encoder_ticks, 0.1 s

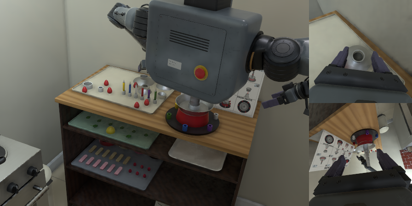R joints -53 116 19 126 -9 21 60, 376 -182 249, 7 76 -64, -100 9 0, 94. L joints 77 62 -121 80 -25 -47 -28, 553 612 100, 50 61 -61, 78 -63 0, 69. Torso joints 587. Base. Camera -896 -429 861, 73 48 -49, 58 -81 7
1450,3369,2259,3480,1948,2288,2730,94,2927,2751,666,2955,1765,1509,1725,69,587,0,0,2048

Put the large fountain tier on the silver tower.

1449,3370,2259,3480,1948,2288,2730,94,2921,2745,665,2946,1772,1512,1725,69,587,0,0,2048
